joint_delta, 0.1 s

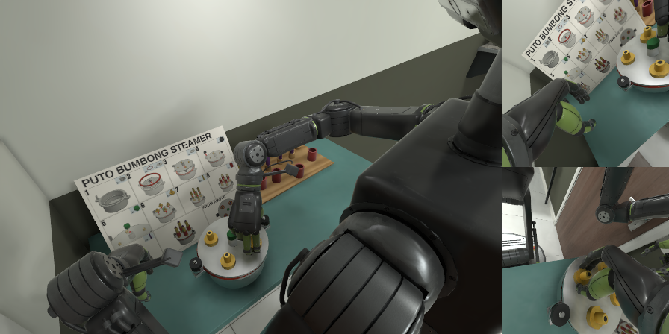R joints 73 8 -87 92 101 -67 -52, 318 116 923, 0 0 -100, -65 76 0, 29, tips 14 25 125, 25 69 125, 6 70 125, -10 42 56, -22 42 51. L joints 9 25 33 127 50 -112 -21, 369 369 972, 0 0 -100, -93 36 0, 41, tips 15 -19 124, 23 -75 125, 6 -75 125, -10 -40 66, -22 -39 60. Torso joints 456. Base. Camera 11 356 1470, 61 -49 -62, -66 -75 -6

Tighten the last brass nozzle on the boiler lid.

R500504499506493509519485t505517496i498492498m499492498r500500500l500500500 L500500500500500500500501t500500500i500501500m500500500r500500500l500501500 B500500500
